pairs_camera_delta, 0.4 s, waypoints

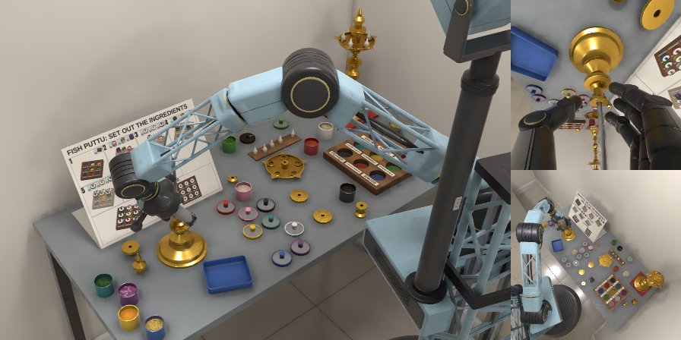R -202 114 1669, 31 37 88, -76 -46 46, 55, tips 0 -36 176, 30 30 178, 0 42 178, -30 29 178. Base. Camera 1284, 0 -78 -63

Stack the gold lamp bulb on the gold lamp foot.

position x=-22 y=+16 z=-29 rotation rx=-0.6 ry=-0.3 rz=+0.4 grip=+5 thumb thumb_x=+0 thumb_y=-5 thumb_z=+0 index index_x=+0 index_y=+9 index_z=+0 middle middle_x=+0 middle_y=+3 middle_z=+0 ring ring_x=+0 ring_y=+10 ring_z=+0 | base forward=+0 left=+0 turn_left=+0.0
